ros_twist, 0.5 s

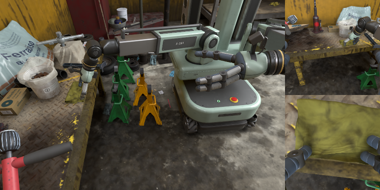R 253 -823 467, 6 -44 -90, -99 -16 1, 76, tips 0 -40 145, 12 58 146, -12 49 141. L 540 -369 760, -27 -95 -18, -96 28 0, 126, tips 0 75 145, 12 -74 147, -12 -74 147. Camera 916 -546 1024, -73 3 -68, 8 100 -4

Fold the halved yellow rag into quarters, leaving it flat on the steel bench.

right_twist: {linear: {x: 0.000, y: 0.000, z: 0.000}, angular: {x: 0.00, y: 0.00, z: 0.00}}
right_gripper: {position: 0.065}
right_thumb: {thumb_x: 0.000, thumb_y: 0.008, thumb_z: 0.003}
right_index: {index_x: 0.000, index_y: 0.000, index_z: 0.000}
right_middle: {middle_x: 0.000, middle_y: 0.002, middle_z: 0.000}
left_twist: {linear: {x: 0.000, y: 0.000, z: 0.000}, angular: {x: 0.00, y: 0.00, z: 0.00}}
left_gripper: {position: 0.126}
left_thumb: {thumb_x: 0.000, thumb_y: 0.000, thumb_z: 0.000}
left_index: {index_x: 0.000, index_y: 0.000, index_z: 0.000}
left_middle: {middle_x: 0.000, middle_y: 0.000, middle_z: 0.000}
